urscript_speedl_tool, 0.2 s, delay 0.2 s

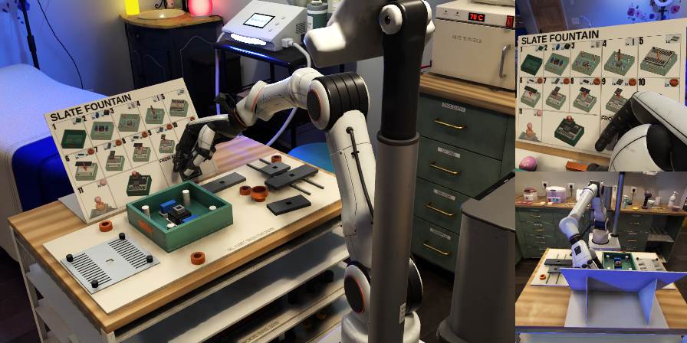R -236 657 1401, -52 76 -39, -60 -1 80, 9, tips 21 45 176, 22 89 178, 9 62 105, -14 57 94, -31 55 85. Base. Camera 740, -2 43 90, 100 5 0

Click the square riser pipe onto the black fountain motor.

speedl(in_tool([-0.021, 0.002, 0.021, 0.00, 0.00, 0.00]), a=5)
rq_move(237)
set_thumb([0.000, 0.000, 0.000])
set_index([0.000, 0.000, 0.000])
set_middle([0.000, 0.000, 0.000])
set_ring([0.000, 0.000, 0.000])
set_little([0.000, 0.000, 0.000])
set_base([0.000, 0.000, 0.00])
